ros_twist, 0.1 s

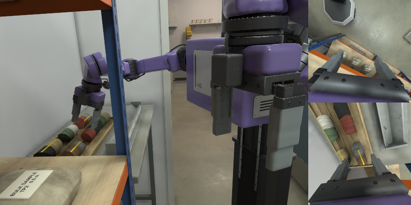R 531 -172 137, 29 -13 -95, -79 53 -31, 66. L 329 401 270, 0 0 -100, 0 100 0, 94. Base. Camera 527 618 403, -30 -91 -27, -94 33 -5

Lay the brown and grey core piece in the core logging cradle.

right_twist: {linear: {x: 0.053, y: 0.038, z: -0.076}, angular: {x: -0.15, y: -0.11, z: 0.32}}
right_gripper: {position: 0.066}
left_twist: {linear: {x: 0.000, y: 0.000, z: 0.000}, angular: {x: 0.00, y: 0.00, z: 0.00}}
left_gripper: {position: 0.094}
cmd_vel: {linear: {x: 0.000, y: 0.000}, angular: {z: 0.00}}
